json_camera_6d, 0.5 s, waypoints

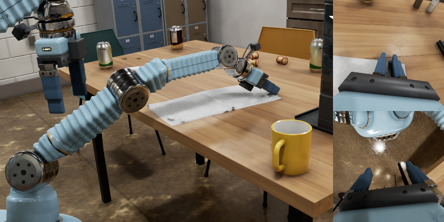R -193 -26 783, 8 93 35, 21 -36 91, 94. L 352 -73 1314, 81 41 43, 32 30 -90, 19. Camera 439, -8 -93 -35
{"right": {"position": [-0.193, -0.026, 0.783], "rotation": [-0.974, 0.001, 0.229, 0.213, -0.356, 0.910], "gripper": 0.094}, "left": {"position": [0.352, -0.073, 1.314], "rotation": [0.499, -0.859, -0.114, 0.320, 0.305, -0.897], "gripper": 0.019}}

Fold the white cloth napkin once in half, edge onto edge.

{"right": {"position": [-0.193, -0.026, 0.783], "rotation": [-0.973, 0.002, 0.229, 0.213, -0.357, 0.909], "gripper": 0.094}, "left": {"position": [0.352, -0.072, 1.314], "rotation": [0.501, -0.858, -0.113, 0.321, 0.305, -0.896], "gripper": 0.004}}
